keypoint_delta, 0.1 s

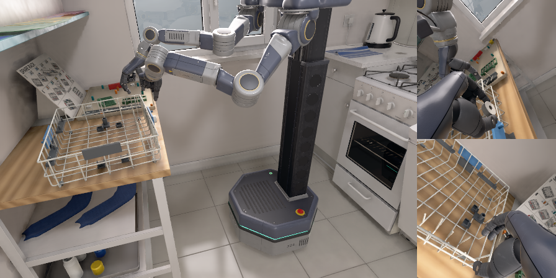R -344 355 1092, 0 100 0, -93 0 -36, 47, tips 15 16 125, 24 77 126, 7 77 126, -10 40 66, -22 39 59. L -240 350 986, -19 96 20, 35 26 -90, 12, tips 15 -28 124, 15 -65 125, 7 -44 64, -10 -42 56, -21 -41 51. Base. Camera 1328, -3 50 87, 100 6 0

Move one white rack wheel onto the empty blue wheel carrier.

R500500500496500498504500502t500500500i500501500m499500500r500500500l500500500 L500491500496496510504502489t501488497i502511497m500500500r500500500l500500501 B500500500
